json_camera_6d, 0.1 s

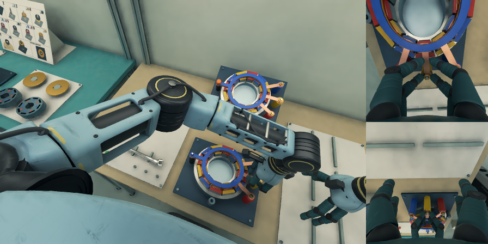R 380 219 506, -23 45 86, -38 77 -51, 112, tips 19 -66 132, 19 66 131, -19 66 131, -19 -66 131. L 236 178 555, -8 52 85, 46 -74 49, 8, tips 18 12 131, 19 -12 131, -19 -14 132, -19 14 132. Base. Camera 1531, 0 -55 -83
{"right": {"position": [0.380, 0.219, 0.506], "rotation": [0.893, 0.451, 0.006, -0.385, 0.768, -0.511], "gripper": 0.112, "thumb": [0.019, -0.066, 0.132], "index": [0.019, 0.066, 0.131], "middle": [-0.019, 0.066, 0.131], "ring": [-0.019, -0.066, 0.131]}, "left": {"position": [0.236, 0.178, 0.555], "rotation": [-0.886, -0.429, 0.177, 0.458, -0.741, 0.491], "gripper": 0.008, "thumb": [0.018, 0.012, 0.131], "index": [0.019, -0.012, 0.131], "middle": [-0.019, -0.014, 0.132], "ring": [-0.019, 0.014, 0.132]}, "base": [0.000, 0.000, 0.000]}

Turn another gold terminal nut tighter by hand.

{"right": {"position": [0.380, 0.219, 0.506], "rotation": [0.893, 0.450, 0.006, -0.385, 0.769, -0.511], "gripper": 0.112, "thumb": [0.019, -0.066, 0.132], "index": [0.019, 0.066, 0.132], "middle": [-0.019, 0.066, 0.132], "ring": [-0.019, -0.067, 0.131]}, "left": {"position": [0.235, 0.177, 0.553], "rotation": [-0.897, -0.410, 0.164, 0.434, -0.750, 0.499], "gripper": 0.020, "thumb": [0.019, 0.019, 0.131], "index": [0.019, -0.019, 0.131], "middle": [-0.019, -0.018, 0.131], "ring": [-0.019, 0.018, 0.131]}, "base": [0.000, 0.000, 0.000]}
